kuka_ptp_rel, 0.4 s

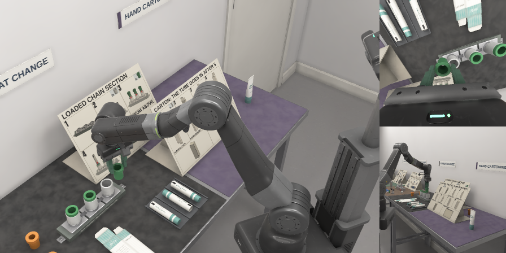R joints 36 44 66 0 70 37, 496 -396 168, 0 0 -100, 96 29 0, 40. Torso joints 501. Base. Camera 669 663 1307, -28 -69 -67, -93 37 2

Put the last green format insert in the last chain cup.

PTP_REL {A1 -1.45, A2 5.56, A3 -7.43, A4 0.00, A5 1.81, A6 1.63}
GRIP(30.7)
